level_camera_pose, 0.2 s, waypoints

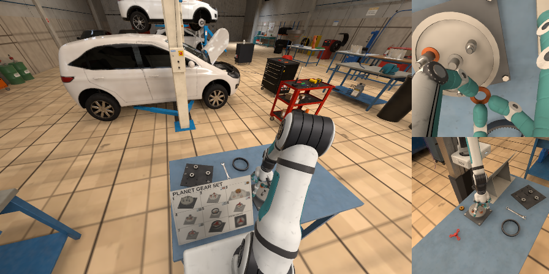R 342 784 501, 0 100 0, -56 0 83, 20, tips 0 -18 133, 98 -32 140, 11 15 133, -11 15 133, -98 -32 140. Base. Camera 883, 0 63 78, 100 0 0
R585696375500600500444500583020t500500500i500500500m500500500r500500500l500500500 B500500500

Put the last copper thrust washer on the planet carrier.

R588695365500600500443500582004t500503498m498498498r502498499
